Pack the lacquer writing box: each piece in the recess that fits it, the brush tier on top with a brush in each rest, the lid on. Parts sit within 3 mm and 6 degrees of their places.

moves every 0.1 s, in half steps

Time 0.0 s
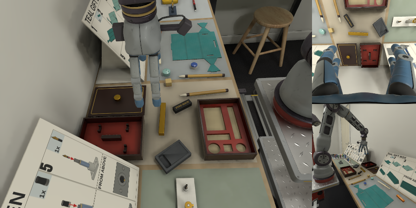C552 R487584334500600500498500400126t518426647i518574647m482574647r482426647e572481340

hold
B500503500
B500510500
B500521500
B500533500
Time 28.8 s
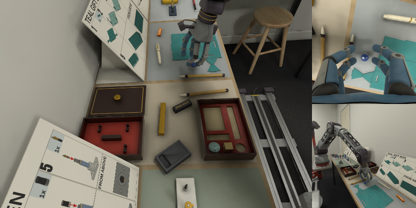C552 R521629402472596493477500597040t518472647i518528647m482528647r482472647e567522329

R501538502501500502500
R501542502
R501528502
R498516501
hold
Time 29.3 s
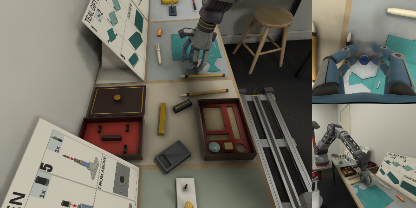C552 R521636402471596493477500597040t518472647i518528647m482528647r482472647e567525331

hold
Rt500502500i500497500m500498500r500502500
Rt500505500i500494500m500494500r500506500
Rt500508500i500491500m500491500r500509500
Rt500510500m500489500r500511500
Rt500505500i500494500m500495500r500506500
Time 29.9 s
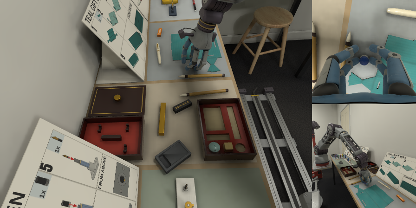C552 R521636402471596493477500597022t518482647i518520647m482520647r482480647e567525331

Rt500505500i500495500m500499500r500501500
Rt500505498i500490496m500489496r500511496
Rt500513494i500480491m500477490r500523490
Rt500516492i500476487m500471486r500529486
Rt500511495i500484492m500473488r500527488
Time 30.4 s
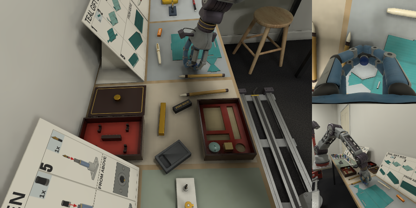C552 R521636402471596493477500597000t518492642i518503641m482518646r482482646e567525331

Rt500505497i500492496m500476489r500525489
Rt500504498i500493497m500477490r500523490
Ri500494498m500478491r500522491
Rt500504498i500495498m500479491
R502486499
R502462496t500503498r500521491
R505444483497502500500t500503499
R509444460494504499500
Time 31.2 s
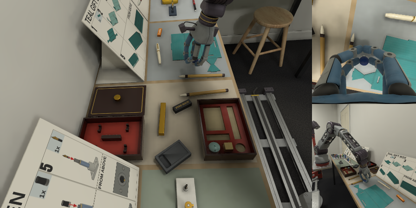C552 R522629400471596493477501597000t518491643i518504641m482518646r482482646e568522329

R516458431492506499500t500505498i500494497m500478491r500523490
R524478402490508500500r500522491
R528494385489510499500t500504498i500495497m500479491r500521491
R531500375486510498500t500503499i500496498m500480492
R531500372486510498500r500520492
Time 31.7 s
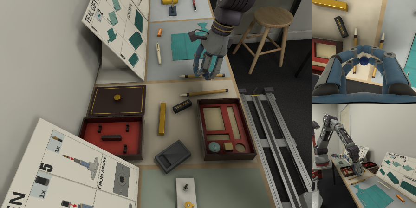C552 R528625374471595486485510598000t518492643i518504641m482518646r482482646e571506316

R534498373486510498500m500481492
R534498373486510498500i500497498
R533500371486510498500t500502499i500497499m500481493r500519493
R533502371486510498500m500482493
R535502374485510497500i500497499
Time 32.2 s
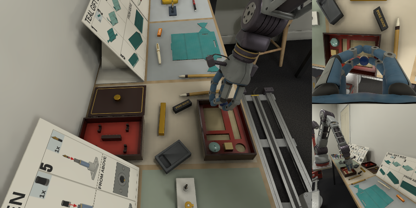C552 R536625341470593479494520598000t518491643i518504642m482518646r482482647e576494301

R533500378485510497500r500518493
R530500381486508498500
R526502395487508497500i500498499
R520510420490506498500m500483493
R511520453493504498500
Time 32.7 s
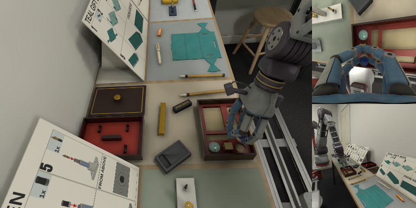C552 R543626316470591472502530596000t518491643i518504642m482518646r482482647e580487289

R504532479
R501532494
Ri500497499m500482493
R500504500
hold
hold
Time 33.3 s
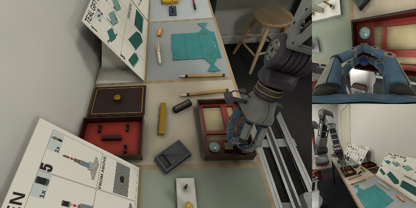C552 R543631314470591471502531595000t518491643i518504642m482518646r482482647e578489293

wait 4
R500506503
R500512503
R499514506
R501508504t500501499i500498499m500483493
Rt500497500i500503500m500488495r500512495
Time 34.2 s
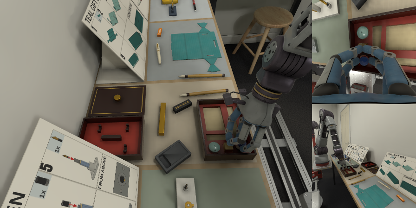C552 R543633315470591471502531595000t518491643i518504642m482518646r482481647e577491295

Rt500490503i500512504m500498499r500502499
Rt500486503i500519505m500505500r500495500
Rt500488503m500507501r500495500
Ri500510502m500507501r500495500
Rm500507501r500498500
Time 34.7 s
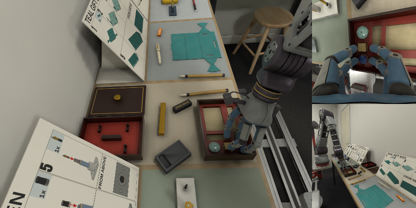C552 R543633315470591471502531595030t518476647i518522646m482521646r482476647e577491295

R500502500m500507501
Rm500507501
Rm500507502
Rm500508502
hold
Rm500509502
hold
Rm500509503
Rm500510503
R503490503
R508468509
R498454514504492502500m500508502
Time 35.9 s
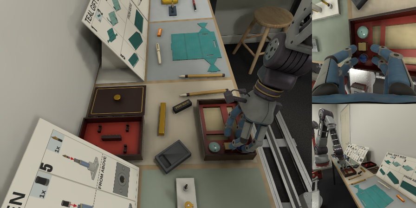C552 R543630316470591471502531595032t518476647i518524647m482530648r482476647e579489293

R478458518510478502500m500497499
R446474525520458502500m500493498
R419488537528438503500
R398498546534422504500
R392502548535416502500
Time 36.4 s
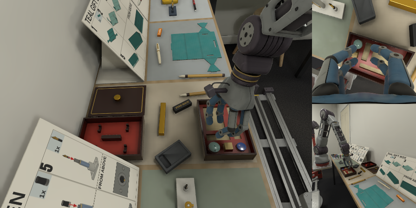C552 R530624324479595478463513592032t518476647i518524647m482525647r482476647e572489289

R391502549534414501500
R391500549532412498500
R392498548529412495500
R394496547527412492500
R406498542521420491500
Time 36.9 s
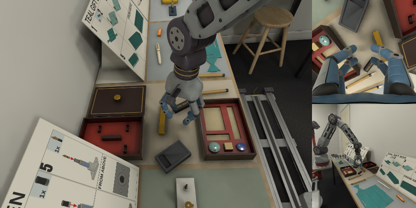C552 R503624336494600493409497541032t518476647i518524647m482525647r482476647e555497291

R425504537515436490500
R452514526511458494500
R476532514506478498500
R491536505
R498522501500498500500
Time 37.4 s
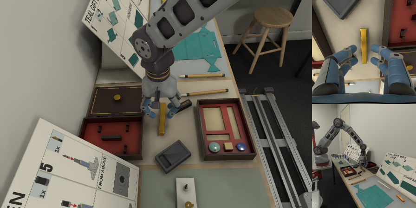C552 R492629342500600500400500508032t518476647i518524647m482525647r482476647e545504295

hold
R500500500
hold
hold
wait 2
R502518499
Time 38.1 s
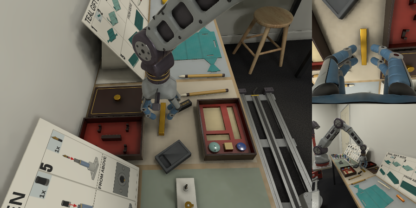C552 R492630342500600500400500508032t518476647i518524647m482525647r482476647e544504295

R502536499
R502540499
R503528500
R501514502
R500508500
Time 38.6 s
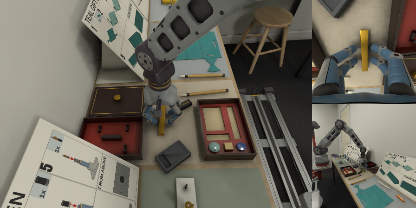C552 R492637342500600500400500508032t518476647i518524647m482525647r482476647e542508297

hold
Rt500502500i500498500m500498500r500502500
Rt500506500i500494500m500495500r500505500
Rt500509500i500491500m500492500r500508500
Rt500510500i500489500m500490500r500510500
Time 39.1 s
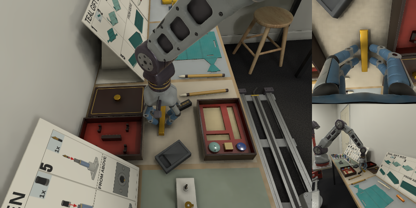C552 R492637342500600500400500508022t518481647i518519647m482521647r482480647e542508297

Rt500506500i500494500m500493500r500505500
Rt500502500i500499500m500495500r500505500
Rt500507497i500489496m500491497r500508497
Rt500519491i500472486m500475488r500525488
Rt500528484i500460475m500463477r500536477
Rt500527485i500462476m500464478r500535478
